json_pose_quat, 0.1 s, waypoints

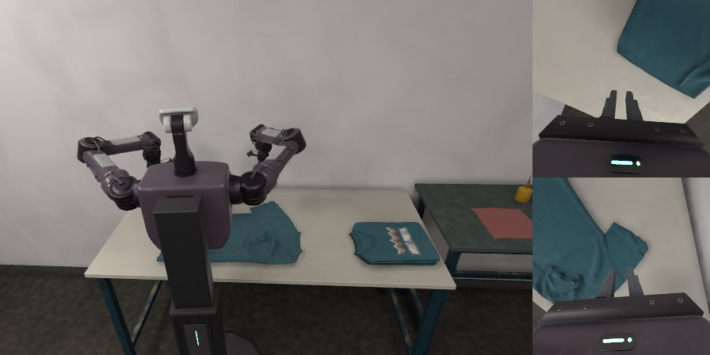R 579 -276 192, 1 0 -100, 87 -49 1, 20. L 530 262 194, 0 0 -100, -94 -34 0, 16. Base. Camera -985 -256 1123, 87 -2 -50, -3 -100 -3
{"right": {"position": [0.579, -0.276, 0.192], "rotation": [0.003, 0.864, 0.504, 0.001], "gripper": 0.020}, "left": {"position": [0.530, 0.262, 0.194], "rotation": [0.002, -0.819, 0.574, -0.001], "gripper": 0.016}, "base": [0.000, 0.000, 0.000]}

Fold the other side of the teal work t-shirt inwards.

{"right": {"position": [0.579, -0.275, 0.193], "rotation": [0.003, 0.862, 0.508, 0.001]}, "left": {"position": [0.530, 0.263, 0.194], "rotation": [0.002, -0.819, 0.574, -0.002]}, "base": [0.013, 0.000, 0.005]}
